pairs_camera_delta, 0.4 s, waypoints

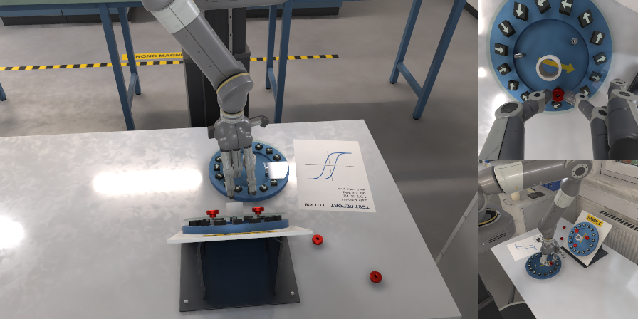R -20 18 1154, -1 73 69, 27 66 -70, 19, tips 0 -23 175, 30 103 173, 0 20 177, -30 98 175. Base. Camera 1600, 1 -73 -69

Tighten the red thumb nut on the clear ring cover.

position x=+0 y=-1 z=-1 rotation rx=-0.1 ry=+5.1 rz=+4.8 grip=-15 thumb thumb_x=+0 thumb_y=+27 thumb_z=-12 index index_x=+0 index_y=+5 index_z=-4 middle middle_x=+0 middle_y=-39 middle_z=-22 ring ring_x=+0 ring_y=+0 ring_z=+0 | base forward=+0 left=+0 turn_left=+0.0
